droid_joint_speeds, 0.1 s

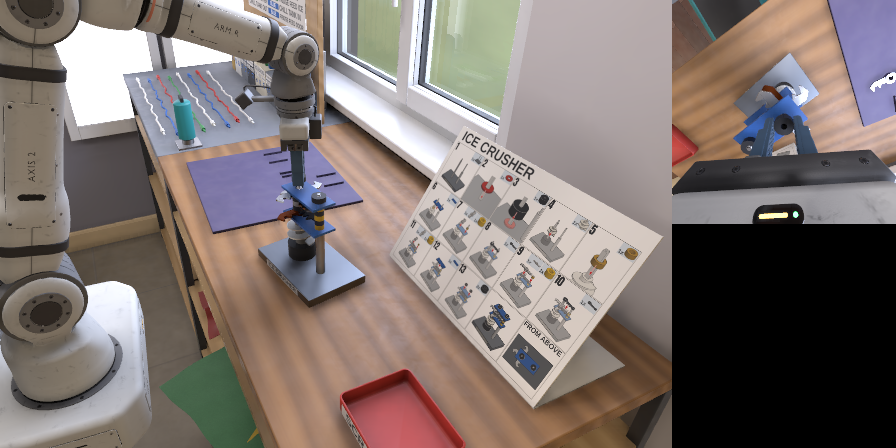R joints -16 9 105 0 65 -144, 498 128 203, 1 0 -100, 34 94 1, 25. Torso joints 405. Camera 266 -694 643, 29 79 -54, 94 -35 0

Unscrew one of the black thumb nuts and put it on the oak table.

[0.02, -0.05, -0.13, 0.00, 0.18, 0.02, 1.00, 0.000]
